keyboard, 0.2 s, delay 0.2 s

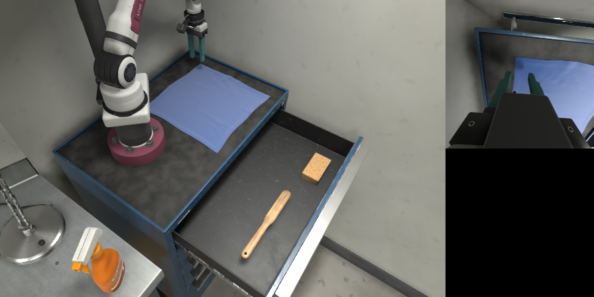R -92 718 1045, 1 100 -1, 82 -2 -58, 36. Camera 920, 0 77 64, 100 -1 0

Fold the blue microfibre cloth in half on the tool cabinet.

> f1
